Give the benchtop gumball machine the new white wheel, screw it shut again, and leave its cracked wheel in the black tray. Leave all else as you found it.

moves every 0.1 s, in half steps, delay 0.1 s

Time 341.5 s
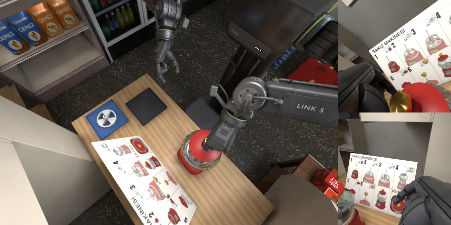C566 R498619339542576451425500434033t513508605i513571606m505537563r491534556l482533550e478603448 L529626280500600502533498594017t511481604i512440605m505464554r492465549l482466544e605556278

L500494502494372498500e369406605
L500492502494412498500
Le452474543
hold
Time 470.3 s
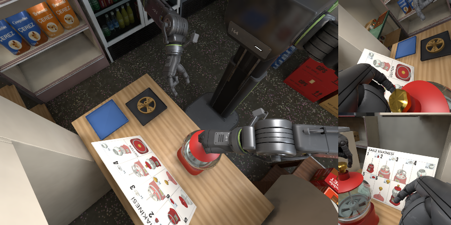C566 R509627332547577457433500426038t512505604i512574606m506536562r491534555l482532550e476603438 L530627279502600500600498498023t513485604i513434605m506463553r491464547l482465543e626573271

L500496504498364504500t500504500i500497500m500501506r500502505l500501503
L498496502498360504500m500501506r500501503l501502505
L498496502496358502500i500501500m500500505l501502503e403450517
L498496502496360502500r500500502e378422538
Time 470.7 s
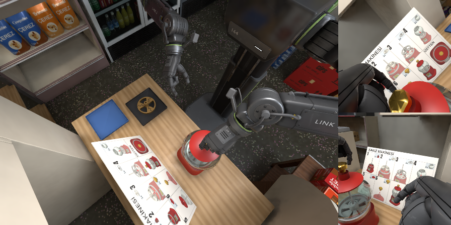C566 R509627332547577457433500426038t512505604i512574606m506536562r491534555l482532550e476603438 L529626279501600502570498572028t513488604i513431605m506464561r491466551l482467548e617565273

L500498504496360500500l500500501e361394567
L502496502496360498500l500500502e355388594
L504494502494368496500r500500502e365404603
L504492502494408498500e406440579
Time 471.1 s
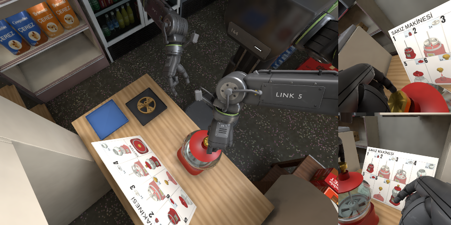C566 R509627332547577457433500426038t512505604i512574606m506536562r491534555l482532550e476603438 L529627280500600501496499600028t513489604i513432605m506463562r491466553l482467550e594548285

Lr500500502e448472545
hold
hold
hold
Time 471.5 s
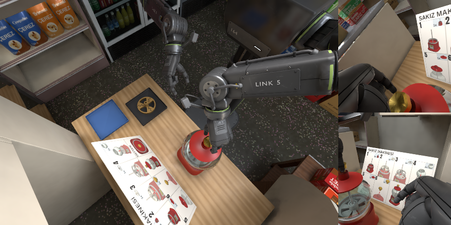C566 R509627332547577457433500426038t512505604i512574606m506536562r491534555l482532550e476603438 L529626280500600499475500597028t513489604i513432605m506463562r492466555l482467550e589544291

hold
hold
Lt499497500i500503500
Lt499495500i500505500
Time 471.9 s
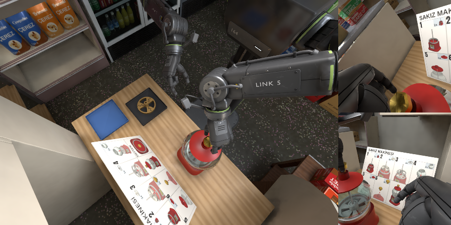C566 R509627332547577457433500426038t512505604i512574606m506536562r491534555l482532550e476603438 L529626280500600499476501597028t513488604i513433605m506463562r492466555l482467550e588544291

Li500505500
Lt500496500i500505500
Lt500496500i500506500
Lt500496500i500506500
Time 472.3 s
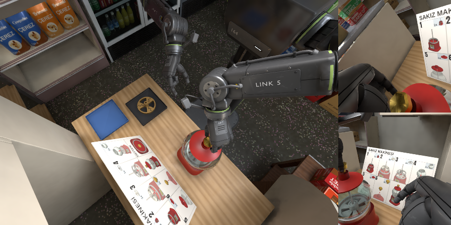C566 R509627332547577457433500426038t512505604i512574606m506536562r491534555l482532550e476603438 L529626280500600499476501597020t512484605i513439606m506463562r492466555l482467550e588544291

Lt500501500i500506500
Lt501495499i501506499
Lt501488498i502512497m500500498r500500498l500500498
Lt502480495i503518494m500500497l501500498
L502498502500502500500r500500497
L502498502500514500500t502480495i502518494m500500497l501500498e502492504
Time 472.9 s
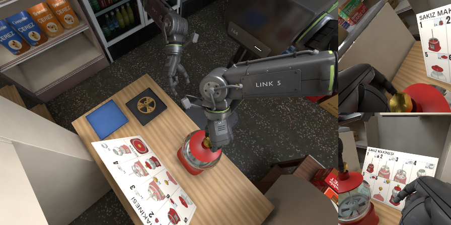C566 R509627332547577457433500426038t512505604i512574606m506536562r491534555l482532550e476603438 L529626280500600499476501597017t513482604i513442605m506463560r492466553l482467548e588544291

L502498500500534500500m500500497r500500498
L502498500500570500500r500500498l500500498
L502500500502606500500e589524447
L502500502502628500500t501481495m500500497r500500498l500500498e622570415
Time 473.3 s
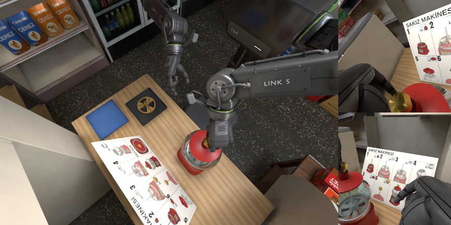C566 R509627332548577457433500426038t512505604i512574606m506536562r491534555l482532550e476603438 L529626279501600500511500599017t513482604i512441605m506463557r492466551l482467546e596544288

L502500502502638500500e639612405
L502498500500638502500i503520494r500500498l500499498e636626419
L502498500500638502500m500499498r500499498e617616444
L502498500500636502500
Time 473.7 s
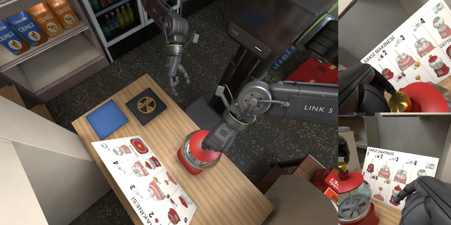C566 R509627331547577457433500426038t512505604i512574606m506536562r491534555l482532550e476603438 L529626279502600500580498559017t513481604i512440605m506463554r492466549l482466544e618562274

L502500502500634502500
L502498502500634504500
L502498502502634504500t499483495r500499499l500499499
L502498500504634504500
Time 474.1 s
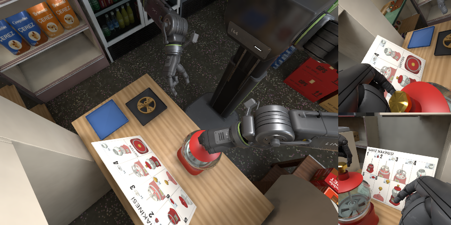C566 R509627332547577457433500426038t512505604i512574606m506536562r491534555l482532550e476603438 L529626279502600498599498484017t513481604i512440605m506462553r492465548l482466544e625572271

L502498502504632502500
L502498504504598502500
L502498504504556502500
hold
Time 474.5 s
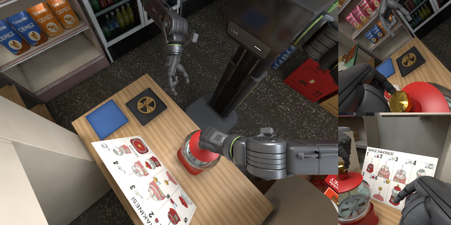C566 R508627332547577457433500426038t512505604i512574606m506536562r491534555l482532550e476603438 L529626279500600498573499432017t513481604i512440605m506462553r492465547l482465543e619577270

hold
hold
hold
L502498502502486500500t500491498i502512497
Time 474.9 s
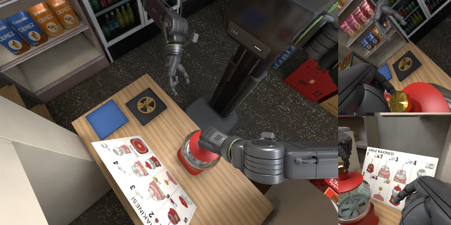C566 R509627332547577457433500426038t512505604i512574606m506536562r491534555l482532550e476603438 L529626279500600499570500428017t512481604i512440605m506462553r492465547l482465543e617578270

L502498502500468500500t500499500i500501500
L504498500500430500500t500501500i500499500e536480504
L504498500500396500500t501501500i500498500
L504500502500376500500t501502500i500498500
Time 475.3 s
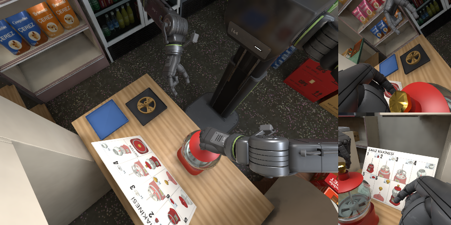C566 R509627332547577457433500426038t512505604i512574606m506536562r491534555l482532550e476603438 L529626279501600499590498456020t512482604i512437605m506462553r492465547l482465543e622576270

L502498504500370502500t501503500i500499500
L502496504500366504500t500506500i500495500m500501503r500500501l500500501e496466508
L500496504498362504500m500501506r500501505l500500503
L498496502498360504500t500504500m500502506l500501503e436464507
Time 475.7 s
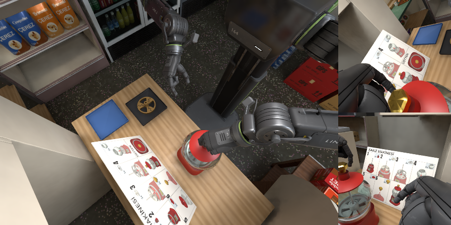C566 R509627332547577457433500426038t512505604i512574606m506536562r491534555l482532550e476603438 L530627279502600501597498523025t513486604i512434606m506463554r492465548l482465543e625570271

L498496502496360504500i501499500m500500506r500501503l501502505e407448517
L498496502496360502500r500500502l501502503e382422536
L500496504496360500500m499500503r500500502e363398563
L502496502496358498500i500501500l500500502e355386592
